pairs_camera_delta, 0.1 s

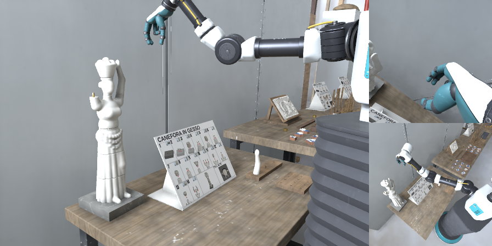R -116 -329 1205, 0 97 24, -82 -14 56, 41, tips 15 19 125, 24 74 125, 6 75 125, -10 40 66, -21 39 60. Base. Camera 585, 1 -97 -22

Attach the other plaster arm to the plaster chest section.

position x=+1 y=+0 z=-1 rotation rx=-0.1 ry=+0.0 rz=+0.0 grip=-1 thumb thumb_x=+0 thumb_y=+0 thumb_z=+0 index index_x=+0 index_y=+0 index_z=+0 middle middle_x=+0 middle_y=+0 middle_z=+0 ring ring_x=+0 ring_y=+0 ring_z=+0 little little_x=+0 little_y=+0 little_z=+0 | base forward=-39 left=-14 turn_left=-1.4
